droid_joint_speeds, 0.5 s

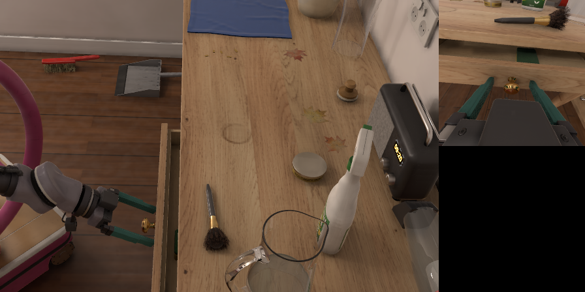R joints 141 107 51 99 -29 -18 -71, 337 -701 686, 61 -61 -50, -71 -71 0, 80. Camera -123 -1244 1652, 55 44 -70, 68 -73 7

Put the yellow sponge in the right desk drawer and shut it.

[-0.14, 0.01, 0.05, -0.12, 0.05, 0.01, 0.02, 0.00]
